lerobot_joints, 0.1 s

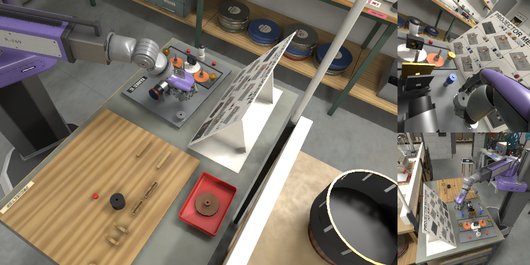R joints -46 87 81 11 -51 -18, 483 508 68, 0 0 -100, 51 86 0, 25, tips 16 28 122, 24 67 122, 6 68 123, -8 28 68, -17 30 58. Torso joints 662. Base. Camera 1033 111 842, -42 37 -83, 59 80 6
{"j1.pos": -45.9, "j2.pos": 86.7, "j3.pos": 80.8, "j4.pos": 10.6, "j5.pos": -50.9, "j6.pos": -17.7, "grip.pos": 26, "thumb_x.pos": 15.7, "thumb_y.pos": 28.0, "thumb_z.pos": 121.8, "index_x.pos": 23.7, "index_y.pos": 67.1, "index_z.pos": 122.2, "middle_x.pos": 6.4, "middle_y.pos": 68.0, "middle_z.pos": 123.0, "ring_x.pos": -8.4, "ring_y.pos": 28.3, "ring_z.pos": 67.7, "little_x.pos": -16.6, "little_y.pos": 30.3, "little_z.pos": 58.0, "t1.pos": 661.6, "forward.pos": 0.0, "left.pos": 0.0, "turn_left.pos": 0.0}

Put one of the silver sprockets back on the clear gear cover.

{"j1.pos": -46.3, "j2.pos": 88.2, "j3.pos": 79.8, "j4.pos": 10.1, "j5.pos": -52.3, "j6.pos": -17.0, "grip.pos": 10, "thumb_x.pos": 15.8, "thumb_y.pos": 37.8, "thumb_z.pos": 118.8, "index_x.pos": 23.3, "index_y.pos": 64.4, "index_z.pos": 121.7, "middle_x.pos": 6.4, "middle_y.pos": 60.4, "middle_z.pos": 120.3, "ring_x.pos": -8.4, "ring_y.pos": 28.3, "ring_z.pos": 63.7, "little_x.pos": -16.4, "little_y.pos": 31.1, "little_z.pos": 57.3, "t1.pos": 661.7, "forward.pos": 0.1, "left.pos": 0.0, "turn_left.pos": 0.0}
